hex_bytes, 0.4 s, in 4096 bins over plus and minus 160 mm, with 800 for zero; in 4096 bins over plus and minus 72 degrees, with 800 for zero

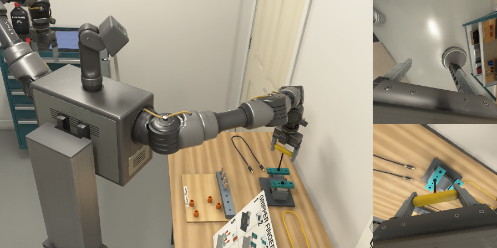R 479 1006 1264, 0 100 0, 72 0 -69, 89. L -576 756 1560, 0 100 0, 88 0 -48, 110. Base. Camera 1201, 4 57 82, 100 -6 0

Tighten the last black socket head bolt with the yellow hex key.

7FE8017C7802803762478800800800800800800000800800800
